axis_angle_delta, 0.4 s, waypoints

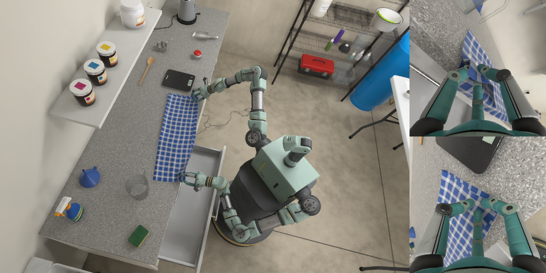R 97 -777 948, 46 -49 -74, -51 54 -67, 16, tips 0 -16 147, 14 8 146, -14 8 146. L 465 -300 942, 66 -72 -22, 15 -16 98, 0, tips 0 7 148, 2 -4 146, -7 -4 149. Camera 765 154 2348, -34 -38 -86, -84 53 10

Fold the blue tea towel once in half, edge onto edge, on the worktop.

right position: -0.1 0.3 -1.4; gripper: 1.7; index: 0.0 0.1 0.1; middle: 0.0 0.1 0.0
left position: 0.9 -0.8 -0.4; rotation: 0.74 0.65 -0.17 12.8; gripper: 4.7; thumb: 0.0 -3.1 -2.2; index: -3.2 2.1 -3.3; middle: 3.8 2.2 -3.7
